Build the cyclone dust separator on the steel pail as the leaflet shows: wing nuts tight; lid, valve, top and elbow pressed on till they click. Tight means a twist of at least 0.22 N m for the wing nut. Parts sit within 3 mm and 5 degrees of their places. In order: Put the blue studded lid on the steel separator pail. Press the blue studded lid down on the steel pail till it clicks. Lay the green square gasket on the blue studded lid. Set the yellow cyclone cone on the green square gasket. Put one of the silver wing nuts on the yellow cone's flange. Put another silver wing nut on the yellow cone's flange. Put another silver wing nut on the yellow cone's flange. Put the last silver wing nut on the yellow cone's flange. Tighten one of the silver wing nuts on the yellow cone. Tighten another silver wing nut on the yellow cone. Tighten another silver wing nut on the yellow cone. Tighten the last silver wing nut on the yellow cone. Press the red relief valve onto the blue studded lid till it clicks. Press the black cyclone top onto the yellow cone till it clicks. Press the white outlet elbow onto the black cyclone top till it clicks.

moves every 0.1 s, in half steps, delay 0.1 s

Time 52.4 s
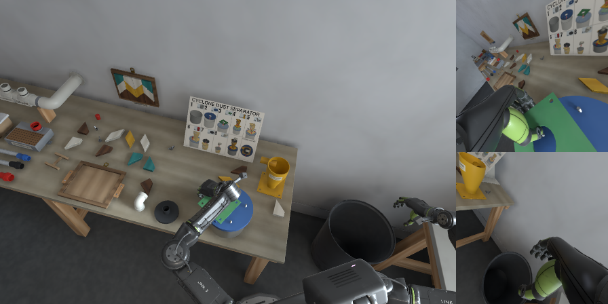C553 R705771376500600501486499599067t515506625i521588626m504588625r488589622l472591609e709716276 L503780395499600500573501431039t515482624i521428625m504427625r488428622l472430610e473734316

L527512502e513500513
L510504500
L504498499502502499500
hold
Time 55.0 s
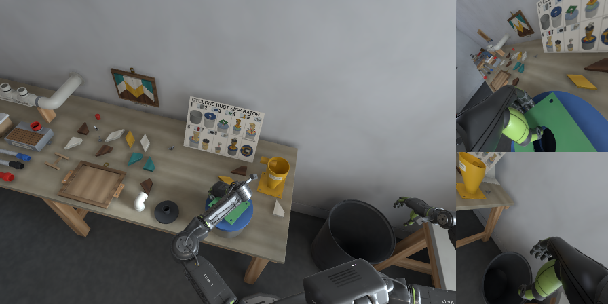C553 R705771376500600501486499599067t515506625i521588626m504588625r488589622l472591609e709715276 L513785396500600497573498432039t515482624i521428625m504427625r488428622l472430610e479735322

L500504497
L498504497
L498504497
L499504498
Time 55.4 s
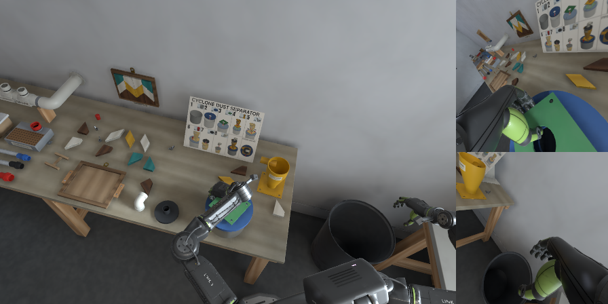C553 R705771376500600501486499599067t515506625i521588626m504588625r488589622l472591609e709715276 L513786397500600497573498432039t515482624i521428625m504427625r488428622l472430610e479736323

L499506498
L499506498
L499506498
L499504498
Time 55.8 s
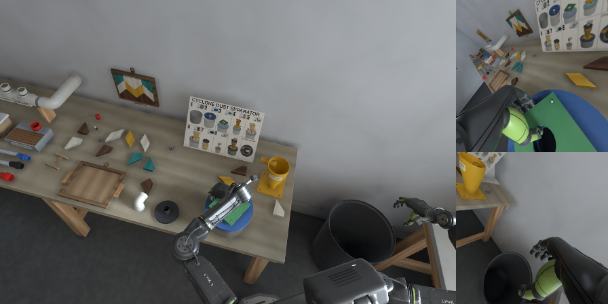C553 R705771376500600501486499599067t515506625i521588626m504588625r488589622l472591609e709715276 L513787397500600497573498432039t515482624i521428625m504427625r488428622l472430610e479737323

L498504497
hold
hold
hold
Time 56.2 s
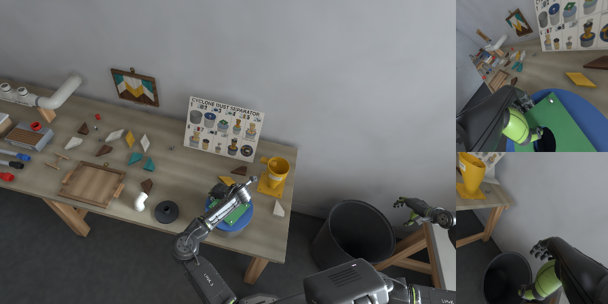C553 R705771376500600501486499599067t515506625i521588626m504588625r488589622l472591609e709715276 L513789397500600497573498432039t515482624i521428625m504427625r488428622l472430610e479738323

L499498498t501492499i500504500m500502500r500502500
Lt500499500i500501500m500501500r500501500
Lt500502500i500498500m500498500r500498500l500498500
Lt500504500i500496500m500495500r500495500l500495500
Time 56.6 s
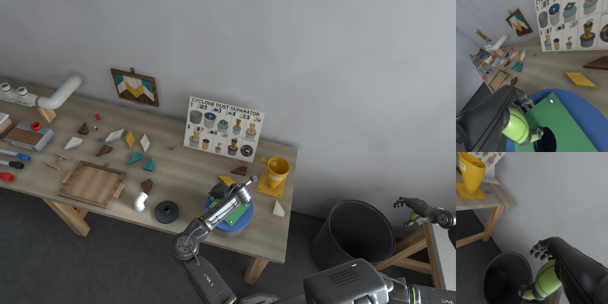C553 R705771376500600501486499599067t515506625i521588626m504588625r488589622l472591609e709715276 L513789397500600497573498432041t515483625i521427626m504427625r488428622l472430610e479738323

Lt500507500i500491500m500491500r500489500l500485500
Lt500505500
Li500494500
Li500498500r500499499
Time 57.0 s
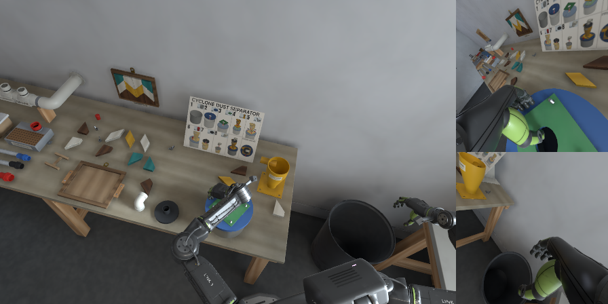C553 R705771376500600501486499599067t515506625i521588626m504588625r488589622l472591609e709715276 L513789397500600497573498432056t515489625i521418626m504418625r488417622l472416610e479738323

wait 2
L500492497
L500480497
L499468498i500501500
L498460497t500499500
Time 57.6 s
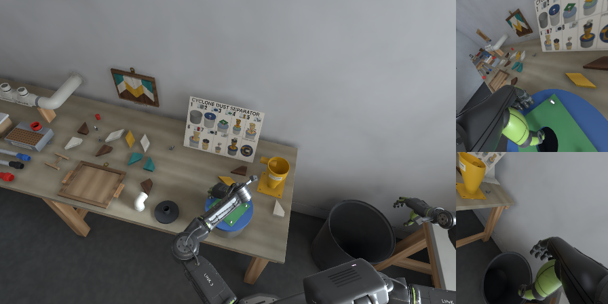C553 R705771376500600501486499599067t515506625i521588626m504588625r488589622l472591609e709715276 L513787397500600497573498432057t515489624i521417626m504418625r488417621l472415610e479737323

L498462497e500478497
L499470498e500482497
L499480498e503488500
hold
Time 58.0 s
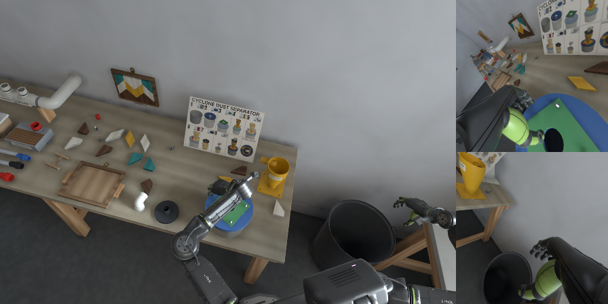C553 R705771376500600501486499599067t515506625i521588626m504588625r488589622l472591609e709716276 L513780397500600497573498432056t515489624i521418626m504418625r488417621l472415610e479733322

L498496497
hold
L499498498
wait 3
R483502508501500504500t500499500i500501500m500501500l500501500
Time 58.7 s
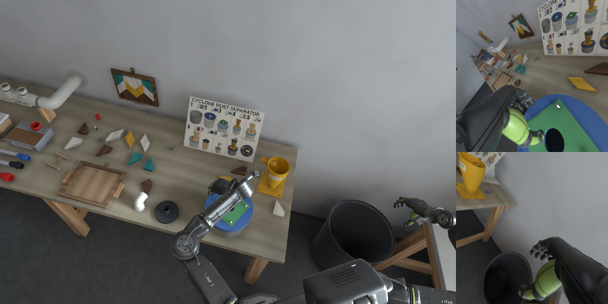C553 R705771376500600501486499599067t515506625i521588626m504588625r488589622l472591609e709716276 L513779397500600497573498432056t515489624i521418626m504418625r488417621l472415610e480732322

R468510520500502510500t500497500i500502500m500503500r500502500l500502499
R447520536500502516500
R433526548499502521500t500497500i500503500m500503500r500503500l500502499
R422530553499504524500
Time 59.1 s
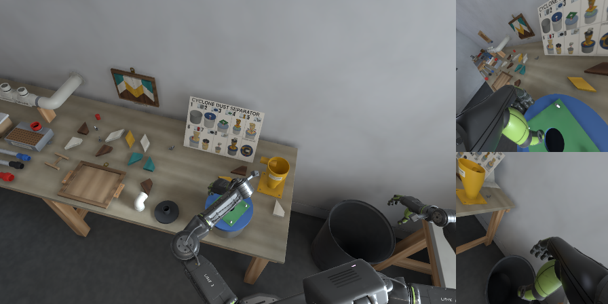C553 R699773380493600500487499599071t515503625i521590626m504590625r488591622l473590609e710717281 L513779396500600497573498432056t515489624i521418626m504418625r488417621l472415610e480732322

R419530556500504526500t500497500i500504500m500503500r500503500l499506498
R416532556500504526500
R416532556500504526500t500497500i500503500m500503500r500504500l499505498
R418532557500504526500l500503499
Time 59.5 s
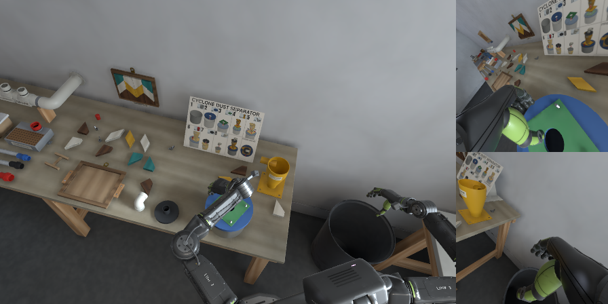C553 R681780392475597499490498599078t515500625i521594626m504593625r487594622l472594607e713722295 L513779397500600497573498432056t515489624i521418626m504418625r488417621l472415610e480732322

R416532558498504527500t500497500i500503500m500503500r500503500l500503499
R416534556500504526500
R416534556500504526500t500497500i500503500m500504500r500503500l500503499
R416534556500506526500
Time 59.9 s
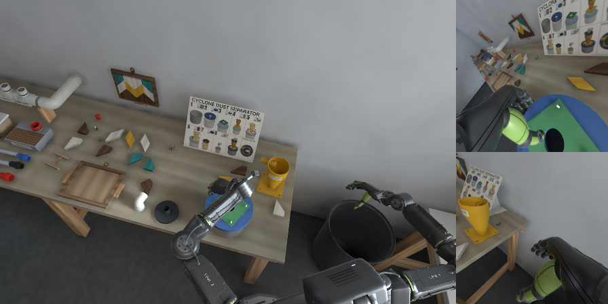C553 R663788405457590499493498600085t515497625i521597626m504597625r487597622l472597606e713732310 L513779397500600497573498432056t515489624i521418626m504418625r488417621l472415610e480732322

R418532557501506527500t500497500i500503500m500503500r500503500l500503498
R416534556501504527500m500502500l500502499
R418534554500504526500t500497499i500502499m500503500r500503500l500503499
R416534556500504526500i500501500
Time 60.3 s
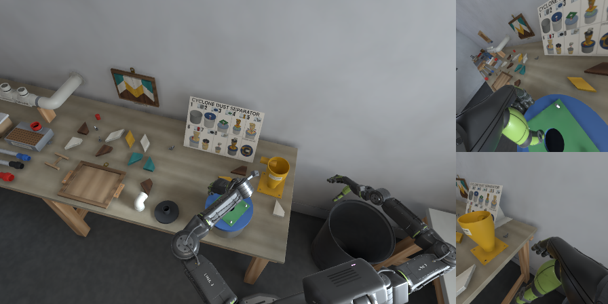C553 R644795417440580500497498600093t515493625i521601626m504600625r487601622l472600604e709746325 L513779397500600497573498432056t515489624i521418626m504418625r488417621l472415610e479732322

R418534557500506526500t500497499i500503499m500503500r500504500l500502499
R419536556500506526500
R420534553500504526500t501497499i500502499m500503500r500503500l500503498
R424532549500504523500
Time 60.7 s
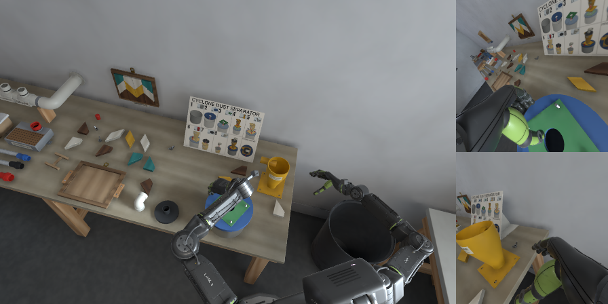C553 R626803430425567501501499600096t514490624i521604625m504604625r487605622l472603603e698761338 L513779397500600497573498432056t515489624i521418626m504418625r488417621l472415610e479732322

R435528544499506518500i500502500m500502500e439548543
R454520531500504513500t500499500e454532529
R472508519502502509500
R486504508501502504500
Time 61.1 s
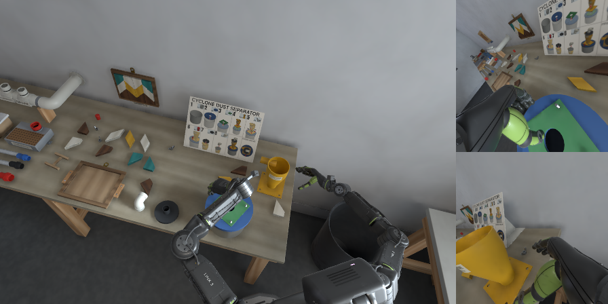C553 R611809440417555503503500600096t515488623i521606624m504606625r487607622l473602604e686772347 L513779397500600497573498432056t515489624i521418626m504418625r488417621l472415610e479732322

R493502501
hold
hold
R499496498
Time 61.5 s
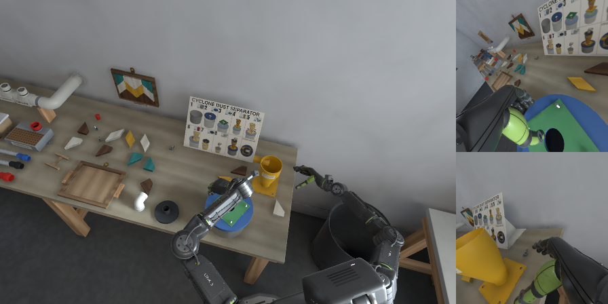C553 R609810441416553503504500600096t515488623i521606624m504606625r487607622l473602604e684774348 L513779397500600497573498432056t515489624i521418626m504418625r488417621l472415610e479732322

hold
R496496498
R480500498501498502500
R462504500
R444506503500496500500
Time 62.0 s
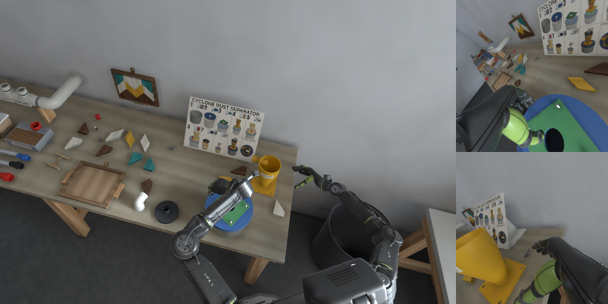C553 R607810441415553503503500600096t515488623i521606624m504606625r487607622l473602604e683774348 L513779397500600497573498432056t515489624i521418626m504418625r488417621l472415610e479732322

R431506503
R426508503500496500500
R424510501
R426508500500498500500
